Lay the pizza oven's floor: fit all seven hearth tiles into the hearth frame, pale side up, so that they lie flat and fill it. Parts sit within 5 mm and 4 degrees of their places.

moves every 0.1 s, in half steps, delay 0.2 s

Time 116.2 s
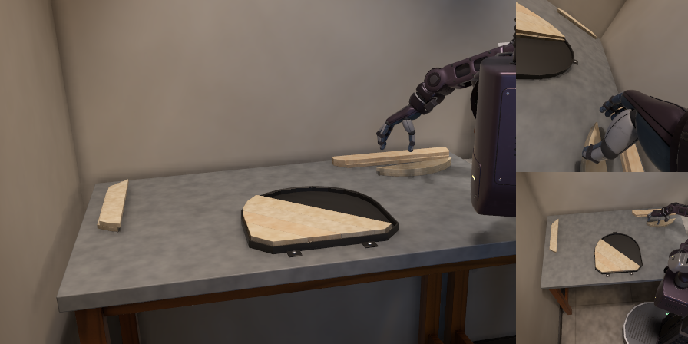C518 R586608618497600499413497549060t513503604i518576606m503576605r489577602l477578591e651541563

R511500553500540500500
R509500553500538500500
R509500551500538500500
R509500553500538500500
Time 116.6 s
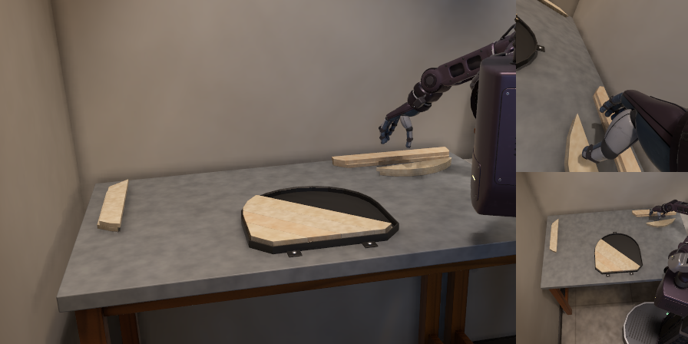C518 R588609629496600499429498571060t513503604i518576606m503576605r489577602l477578591e646539566

R511500553500538500500
R511502551498538500500
R510500549498538500500
R511498551500538500500
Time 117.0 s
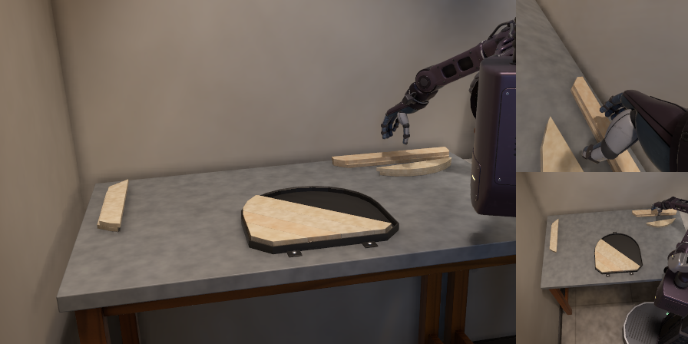C518 R591609640496600499450499587060t513503604i518576606m503576605r489577602l477578591e640539570

R510500549500538500500
R508504547500536500500
R505510540500530500500
R504516532500524500500
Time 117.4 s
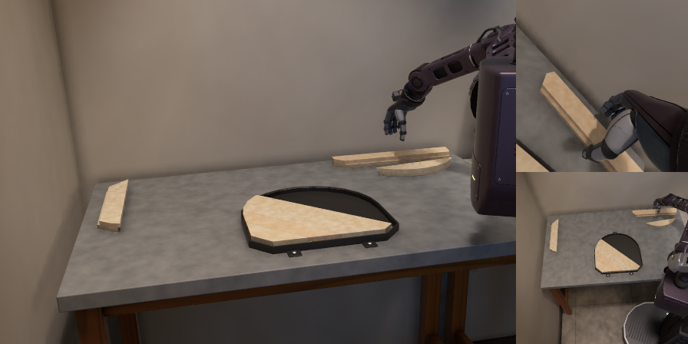C518 R593609651495600499475500597060t513503604i518576606m503576605r489577602l477578591e634543573

R503522524500516500500
R502524516500510500500
R501524508
R500522502
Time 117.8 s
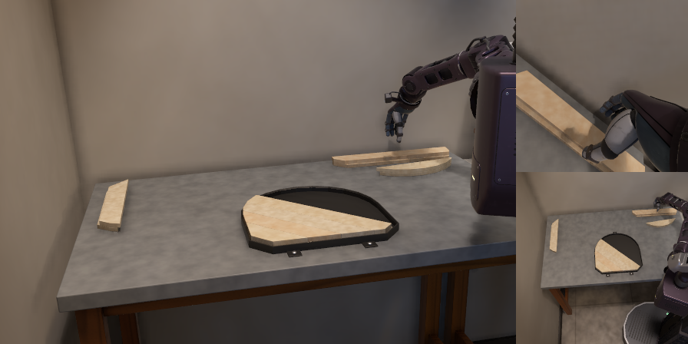C518 R594614657494600499487501599060t513503604i518576606m503576605r489577602l477578591e628549575

R500516498502502500500
R499510496
R499504496
hold
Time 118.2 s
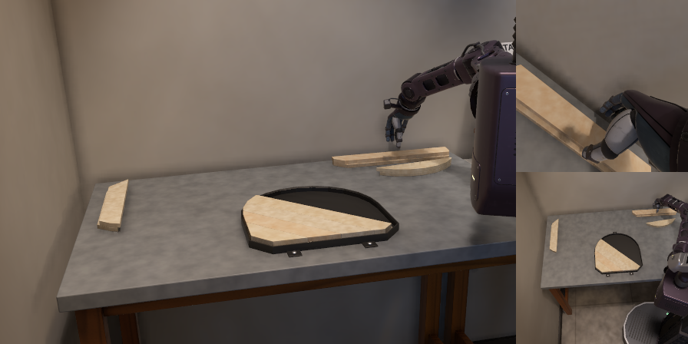C518 R594617657494600499489500599060t513503604i518576606m503576605r489577602l477578591e627551576

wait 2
R498502498
R496508499
R494516497500498498500
R492520497
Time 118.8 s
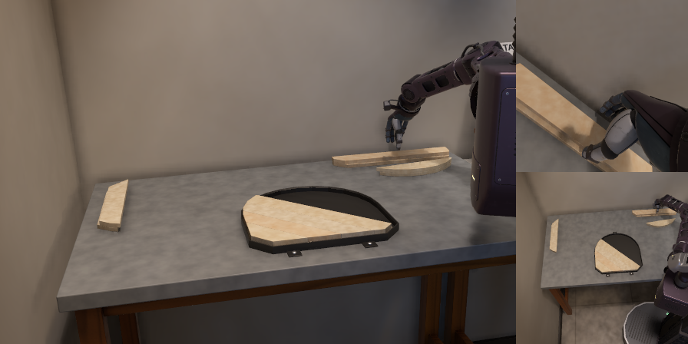C518 R594618657495600500489500599060t513503604i518576606m503576605r489577602l477578591e626551576

R494520497
R496518499
R496516497
R498514496
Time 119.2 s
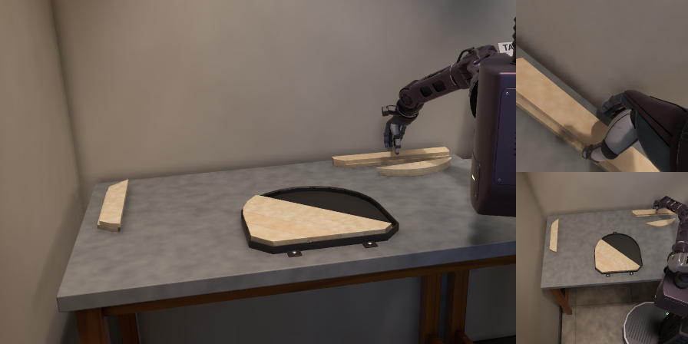C518 R593623657495600499488500599060t513503604i518576606m503576605r489577602l477578591e624554576

R499512496
R499510496
R499506496
R498504496
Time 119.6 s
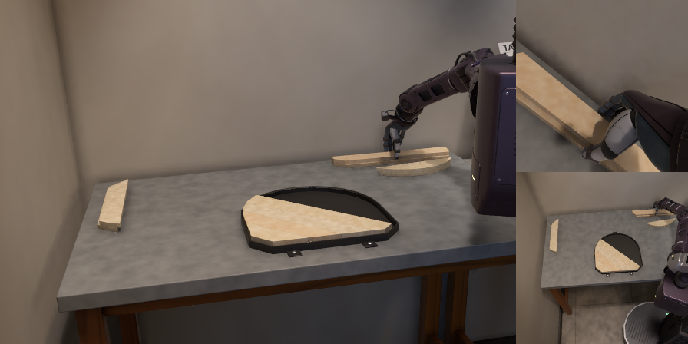C518 R593626657495600499488500599060t513503604i518576606m503576605r489577602l477578591e623555577

hold
hold
R499498496
hold
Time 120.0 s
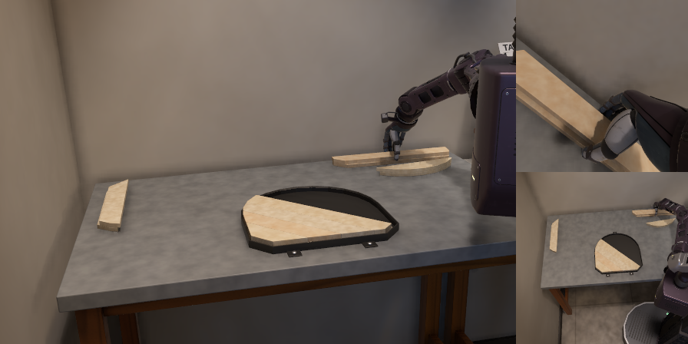C518 R593626657495600499488500599060t513503604i518576606m503576605r489577602l477578591e623556577

hold
Rt500506500i500496500m500495500r500496500l500495501
hold
Rt500506500m500495500r500496500l500494501
Rt500505500i500496500m500495500r500495500l500495500
Rt500505500i500496500m500495500r500495500l500495500
Rt499505500i500496500m500498500r500495500l500496500
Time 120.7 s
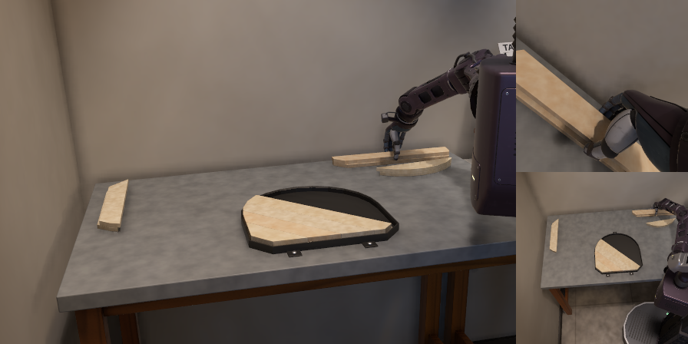C518 R593626657495600499488500599050t513509604i518572606m504571605r489573602l477572592e623556577

Rt500501500i500500499m499500500r500495500
Rt501514498i500493499m500496499r500498500
Rt502528493i500486498m500492498r500497499
Rt503537488i499481497m501489498r500495499
Rt503536489
Rt503537488i499479497m500487498l500497500
hold
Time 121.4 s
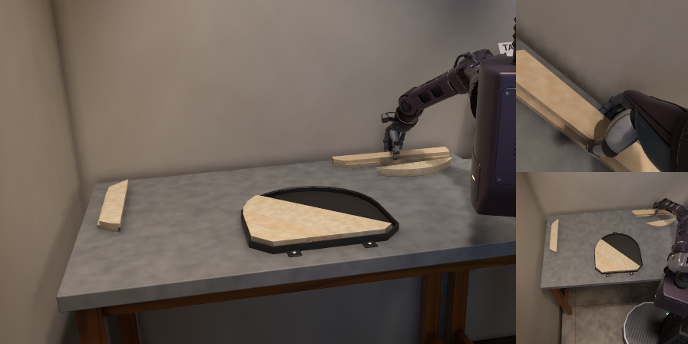C518 R593626657495600499487500599043t513513604i517569605m503569605r489569602l477566592e623556577

Ri500479496l500498500
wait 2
R499496496
hold
R499490496
R499484496
R500474498
R501464496
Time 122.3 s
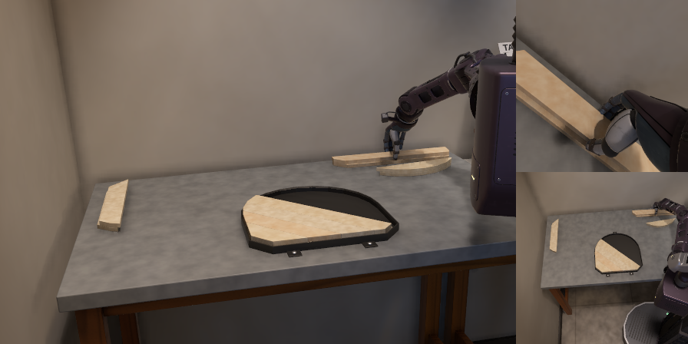C518 R593626657495600499487501599043t513512605i517568605m503569605r489569602l477564592e623555577

R501456496
R497448494500498500500
R495448491500494500500
R490452481500490502500
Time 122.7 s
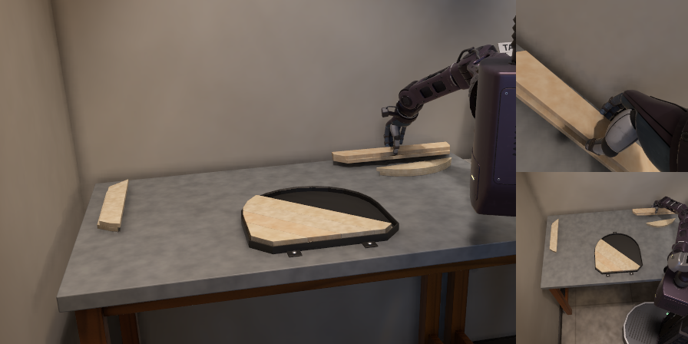C518 R593619657496600499487500599043t513512605i517568605m503569605r489569602l477564592e626552576

R486462471500484502500
R479470464498480500500
R475478459498474500500
R472484457500470502500e521492491
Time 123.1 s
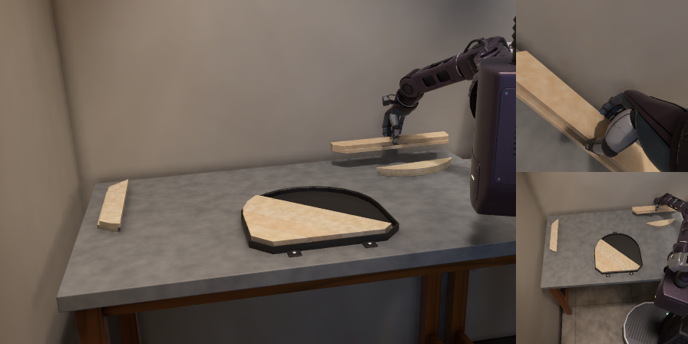C518 R591613654495600499479500598043t513512605i517568605m503568605r489569602l477564592e630546575

R472490451500466502500
R471492447498464502500
R469492449498464502500
R467494450498464502500
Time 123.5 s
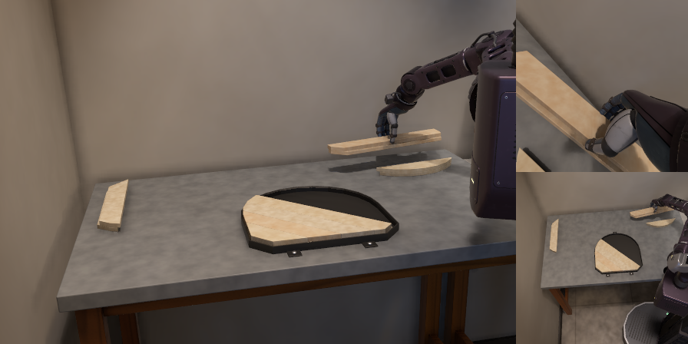C518 R585611645495600497459500591043t514512605i517568605m503568605r489569602l477564592e635544572

R467494450498464502500
R467492450498464502500
R467492450500466502500
R467492450500466502500t501537487m501488497r501495500
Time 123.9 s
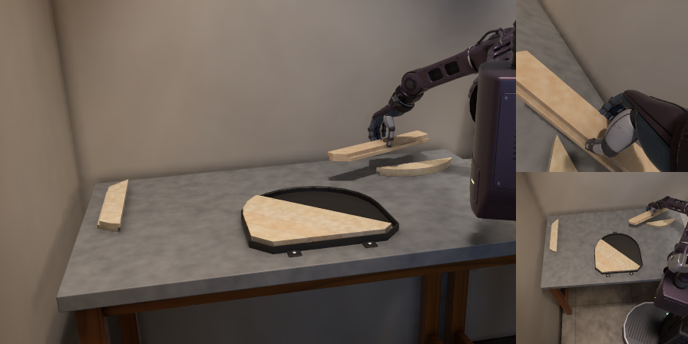C518 R579611636494600495437501578043t514512605i517568605m503568605r489569602l477564592e637543571

R467492450498466502500
R469494449499464504500
R467492448499464504500
R471492447499466504500
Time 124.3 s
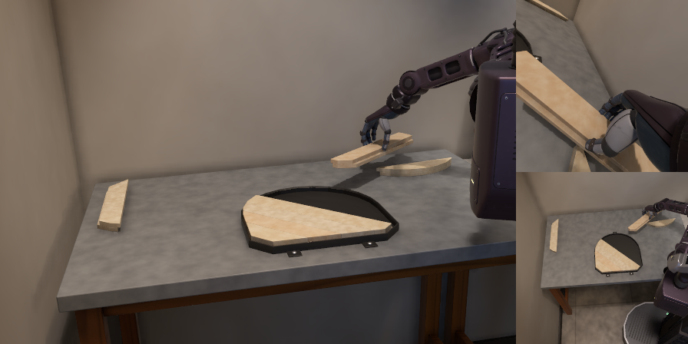C518 R572610626494600493421500561043t513512605i517568605m503569605r489569602l477564592e639544571

R469492445499464504500
R469496447501464504500
R469496449500464502500
R470496451499466504500
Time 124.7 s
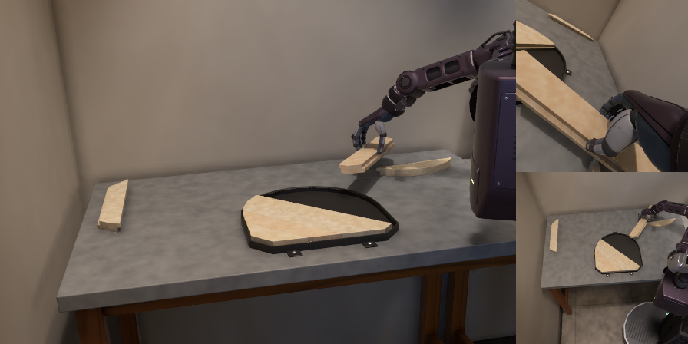C518 R566610616493599491408497539043t512512605i518568605m503569605r489569603l477564592e639546571

R470494453499466504500
R468494452499466504500
R467494450501464504500
R467494448501464504500
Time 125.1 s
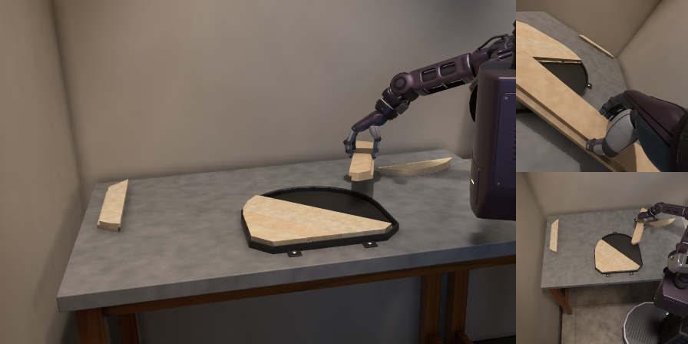C518 R560611606493599489401495516043t512512605i518568605m503569605r489569603l477564592e637548572

R469494447501464504500
R469492449499466506500
R469492449499466506500
R467492450499466504500
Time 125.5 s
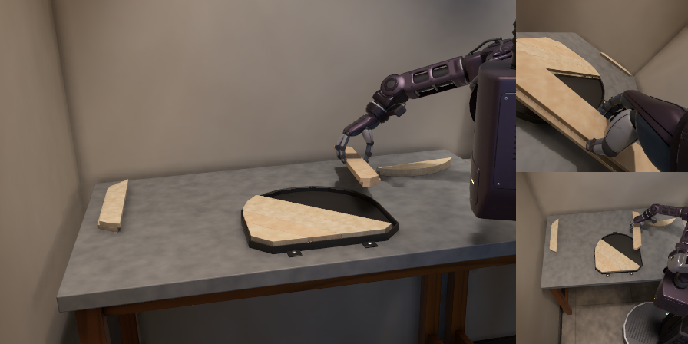C518 R554610596493599488401492491043t512512605i518568605m503569605r489569603l477564592e634550573

R467492448501466504500t503538487
R467490450501466506500
R470490451501466506500e469504510
R470492451499464506500
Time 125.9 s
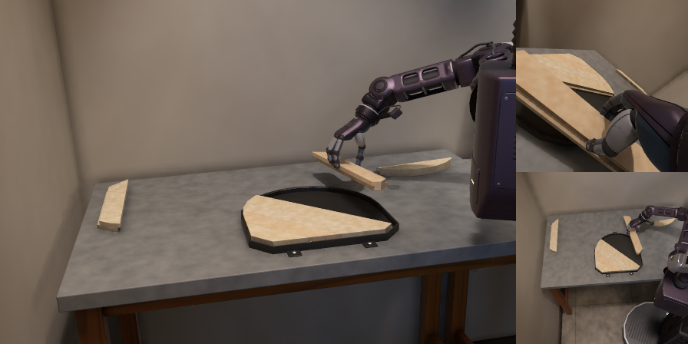C518 R548610586493599486406489468043t512512605i518568605m503569605r490569603l477564592e629552575

R472494451499466506500
R471496449499466506500
R472494451501466508500
R470494451501466508500
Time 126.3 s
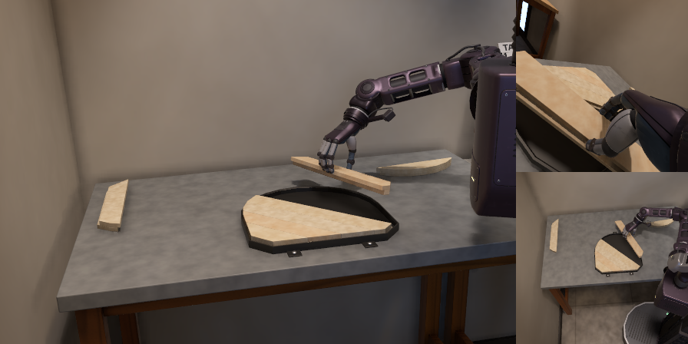C518 R541610577493598483417484446043t512512605i518568605m503569605r490569603l477564592e622554577

R472496455501468506500e458506505
R475500461501472506500
R480506468501478504500
R487510473501482504500
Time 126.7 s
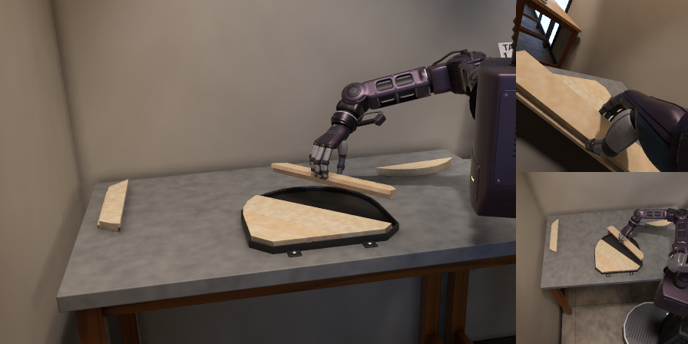C518 R536610568492598482433481428043t513512605i518568605m503568605r490569603l477564592e614555578

R492512483500488502500t504538487r500495499
R497514488500494502500
R499512494
R501510496
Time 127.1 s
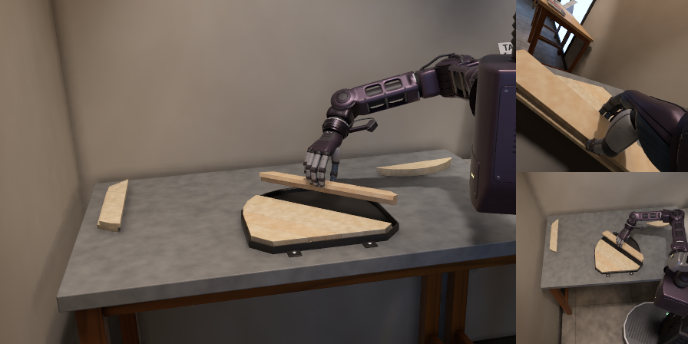C518 R533613563492598481442480421043t513512605i518568605m503568605r489569602l477564592e610558578

R502506498
R502502498
hold
hold
